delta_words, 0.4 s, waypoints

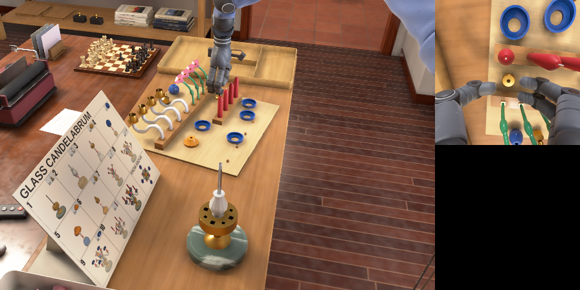R 34 812 1447, -1 100 0, -34 0 -94, 40, tips 0 -32 159, 15 30 160, -15 30 160. Base. Camera 861, 2 59 80, 100 -3 0

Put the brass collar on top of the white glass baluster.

R left 1 down 37 near 1 open 1t500500500i500500500m500500500 B500500500
